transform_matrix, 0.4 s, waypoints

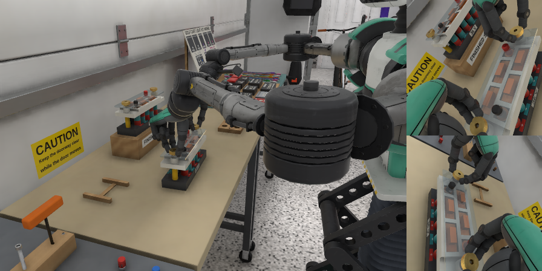R 539 -90 962, 2 2 -100, 52 86 3, 18, tips 14 30 124, 24 63 125, 6 63 125, -10 40 59, -21 40 54. L 538 96 961, 2 -1 -100, -77 63 -2, 18, tips 16 -31 124, 24 -64 125, 6 -64 124, -10 -41 58, -22 -41 53. Base. Camera 278 766 1298, 24 -89 -38, -96 -27 0
right matrix: -0.855 0.518 0.018 0.539 0.518 0.855 0.019 -0.090 -0.006 0.026 -1.000 0.962; gripper: 0.018; thumb: 0.014 0.030 0.124; index: 0.024 0.063 0.125; middle: 0.006 0.063 0.125; ring: -0.010 0.040 0.059; little: -0.021 0.040 0.054
left matrix: -0.633 -0.774 0.023 0.538 -0.774 0.633 -0.007 0.096 -0.009 -0.022 -1.000 0.961; gripper: 0.018; thumb: 0.016 -0.031 0.124; index: 0.024 -0.064 0.125; middle: 0.006 -0.064 0.124; ring: -0.010 -0.041 0.058; little: -0.022 -0.041 0.053
base: 0.000 0.000 0.000

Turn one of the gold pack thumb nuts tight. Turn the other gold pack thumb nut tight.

right matrix: -0.271 0.962 0.028 0.539 0.963 0.270 0.006 -0.089 -0.002 0.028 -1.000 0.961; gripper: 0.003; thumb: 0.017 0.046 0.120; index: 0.022 0.056 0.123; middle: 0.006 0.054 0.122; ring: -0.011 0.042 0.056; little: -0.021 0.041 0.051
left matrix: -0.988 -0.155 -0.001 0.539 -0.155 0.988 -0.028 0.095 0.005 -0.028 -1.000 0.961; gripper: 0.003; thumb: 0.016 -0.044 0.120; index: 0.023 -0.058 0.123; middle: 0.006 -0.059 0.123; ring: -0.010 -0.042 0.056; little: -0.022 -0.042 0.051
